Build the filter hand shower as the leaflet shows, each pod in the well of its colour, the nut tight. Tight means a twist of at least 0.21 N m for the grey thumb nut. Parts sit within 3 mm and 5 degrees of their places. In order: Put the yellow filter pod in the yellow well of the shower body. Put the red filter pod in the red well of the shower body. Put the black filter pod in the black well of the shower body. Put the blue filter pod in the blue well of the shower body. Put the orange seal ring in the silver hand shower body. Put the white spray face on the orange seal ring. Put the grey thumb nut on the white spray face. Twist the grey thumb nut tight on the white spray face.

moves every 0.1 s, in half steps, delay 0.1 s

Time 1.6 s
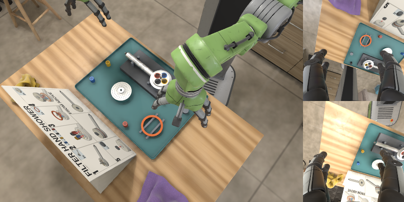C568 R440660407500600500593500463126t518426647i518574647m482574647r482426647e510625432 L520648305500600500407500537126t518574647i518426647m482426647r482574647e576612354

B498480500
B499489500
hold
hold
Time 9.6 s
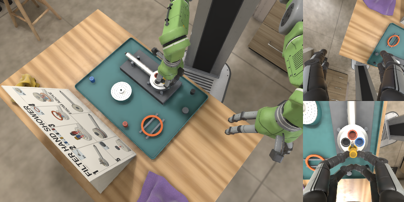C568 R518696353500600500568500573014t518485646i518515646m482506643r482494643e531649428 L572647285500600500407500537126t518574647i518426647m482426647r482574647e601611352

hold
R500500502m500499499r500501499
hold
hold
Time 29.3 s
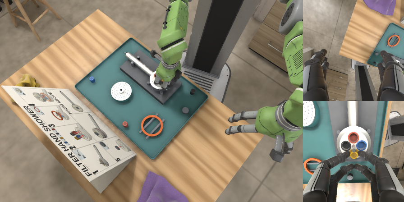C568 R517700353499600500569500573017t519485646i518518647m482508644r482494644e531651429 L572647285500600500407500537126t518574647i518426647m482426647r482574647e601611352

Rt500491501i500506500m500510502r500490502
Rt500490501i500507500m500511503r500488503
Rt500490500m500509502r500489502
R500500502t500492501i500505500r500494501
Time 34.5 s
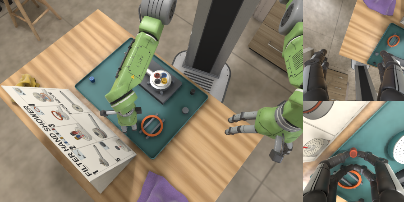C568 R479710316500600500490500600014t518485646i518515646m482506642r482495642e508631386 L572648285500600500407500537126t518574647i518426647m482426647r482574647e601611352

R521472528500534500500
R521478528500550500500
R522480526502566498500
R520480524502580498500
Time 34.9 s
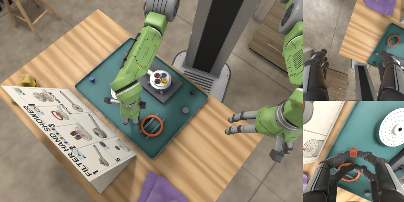C568 R482706320499600499513501599014t518485646i518515646m482506642r482495642e512636393 L572647285500600500407500537126t518574647i518426647m482426647r482574647e601611352

R516478522502588500500
R514480521500590500500
R512480523500592500500
R511484529502592498500
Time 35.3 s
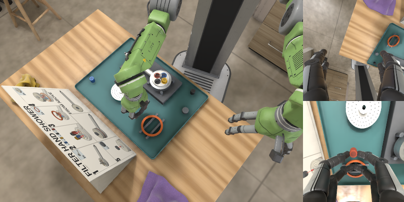C568 R486701325499600499574501567014t518485646i518515646m482506642r482495642e514640398 L572647285500600500407500537126t518574647i518426647m482426647r482574647e601611352

R511484531502592498500
R509484535500592500500
R509482537500592500500
R510482541500592498500e508510525
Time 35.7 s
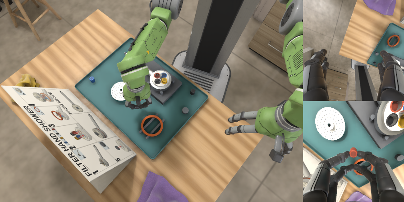C568 R488698332499600499600501505014t518485646i518515646m482506642r482495642e516644403 L572647285500600500407500537126t518574647i518426647m482426647r482574647e601611352

R510486543502592498500
R510488545502592500500
R514490547502590500500
R516490548500590500500
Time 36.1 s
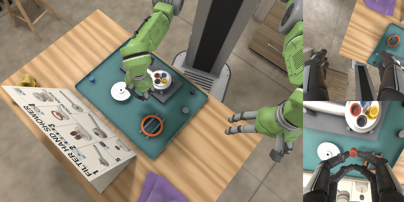C568 R490695341500600500581500441014t518485646i518515646m482506642r482495642e519648411 L572647285500600500407500537126t518574647i518426647m482426647r482574647e601611352

R518490548500592498500
R519492550502592498500
R521492552502590498500
R523492552502584500500
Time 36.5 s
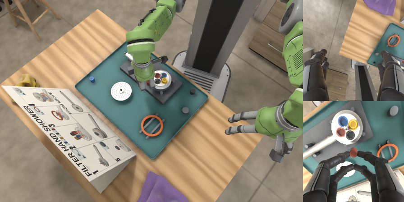C568 R493693350500600499534499406014t518485646i518515646m482506642r482495642e522652419 L572647285500600500407500537126t518574647i518426647m482426647r482574647e601611352

R523492550502574500500
R526496549502558500500
R526502545500542500500
R525512536500524500500
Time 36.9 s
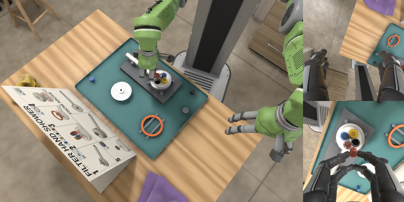C568 R499692362499600500477500403014t518485646i518515646m482506642r482495642e526656428 L572647285500600500407500537126t518574647i518426647m482426647r482574647e601611352

R518520526502512498500
R509522511
R502518502
hold
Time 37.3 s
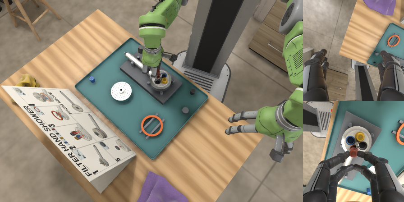C568 R502696366500600500469500405014t518485646i518515646m482506642r482495642e528659433 L572647285500600500407500537126t518574647i518426647m482426647r482574647e601611352

hold
hold
R502500504
hold
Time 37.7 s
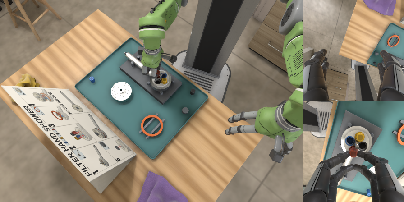C568 R502696366500600500469500405014t518485646i518515646m482506642r482495642e528660433 L572647285500600500407500537126t518574647i518426647m482426647r482574647e601611352

hold
hold
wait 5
R500500500
hold
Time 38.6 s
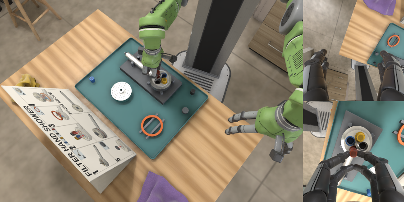C568 R502697366500600500469500405014t518485646i518515646m482506642r482495642e528660434 L572647285500600500407500537126t518574647i518426647m482426647r482574647e601611352

hold
hold
hold
R502500500
R502502500
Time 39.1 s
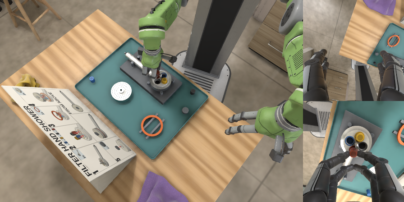C568 R502697366500600500469500405014t518485646i518515646m482506642r482495642e528660433 L572647285500600500407500537126t518574647i518426647m482426647r482574647e601611352

R500504500
R500502502e500498500
R498502504e500498500
R500504504e500500500
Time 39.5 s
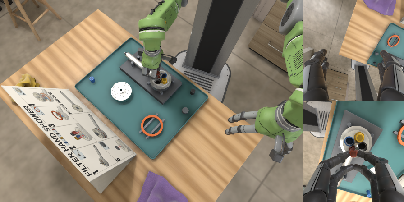C568 R502698365500600500469500405014t518486646i518515646m482506642r482495642e528660433 L572647285500600500407500537126t518574647i518426647m482426647r482574647e601611352

R502506502e500504498
R502506500e500504498
R500506500e500502500
R500506502
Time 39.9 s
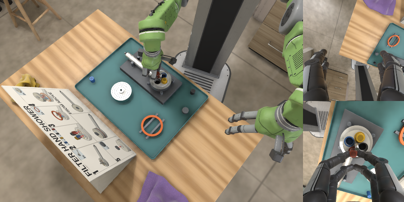C568 R502699365500600500469500405014t518486646i518515646m482506642r482495642e528660434 L572647285500600500407500537126t518574647i518426647m482426647r482574647e601611352

R500506502
R500504502
hold
R500500502
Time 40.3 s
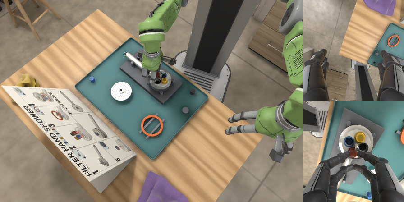C568 R502700365500600500469501405014t518485646i518515646m482506642r482495642e528661434 L572647285500600500407500537126t518574647i518426647m482426647r482574647e601611352

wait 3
Rt500510496i500487495m500493497r500508497
R502500502500502502500t500502499i500498499m500499499r500501499
Rt500499500i500501500m500501500r500499500
Rt500498500i500501500m500501500r500499500
Rt500498500i500501500m500502500r500498500
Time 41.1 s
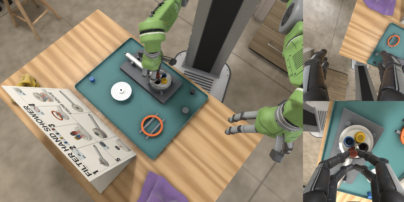C568 R502700365500600500468500405016t518484646i518517646m482507643r482494643e529661434 L572647285500600500407500537126t518574647i518426647m482426647r482574647e601611352

Rt500497500i500502500m500502500r500498500
Rt500494500i500506500m500508501r500491501
Rt500493501i500507501m500510503r500489503
Rt500494501i500508501m500510503r500489503
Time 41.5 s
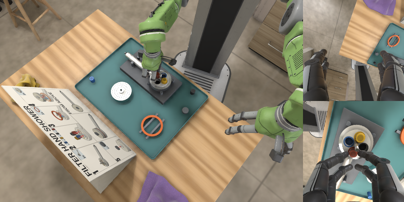C568 R502700365500600500468500405023t518480646i518520646m482512643r482488643e529661434 L572647285500600500407500537126t518574647i518426647m482426647r482574647e601611352

Rt500495501i500506501m500507502
R500498502t500498500i500508501m500506501r500494501
R502484500t501500500i500508501m500505501
R504466498500498500500t500501500
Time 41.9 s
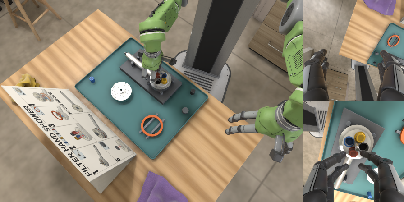C568 R502700366500600500468500405035t518475647i518526646m482521646r482479646e529661434 L572647285500600500407500537126t518574647i518426647m482426647r482574647e601611352

R511440493498490500500i500499500r500498500
R521424490500478500500i500495500
R540428482500464500500
R561448476500456498500
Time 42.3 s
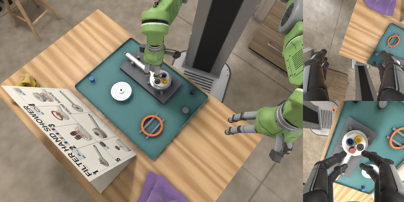C568 R505687363499600500479499402035t518476647i518527647m482524647r482476646e528655432 L572647285500600500407500537126t518574647i518426647m482426647r482574647e601611352

R581478469502452498500
R596506465500450500500i500499500
R598534461500448500500
R590554460500450500500
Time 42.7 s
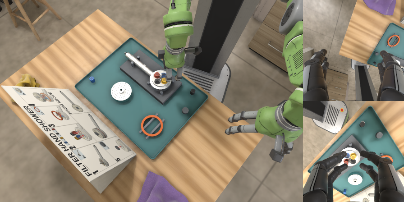C568 R520684357499600500510500401032t518476647i518524647m482524647r482476646e531649428 L572647285500600500407500537126t518574647i518426647m482426647r482574647e601611352

R579568467498450498500
R569574474498452498500
R548568484498460498500
R529556491498470498500
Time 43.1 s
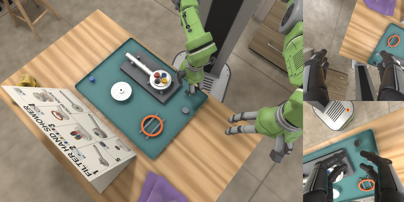C568 R538699349499600501549502413032t518476647i518524647m482524647r482476646e535656423 L572647285500600500407500537126t518574647i518426647m482426647r482574647e601611352

R513538495496482498500
R504524498
R500512500
R500506502
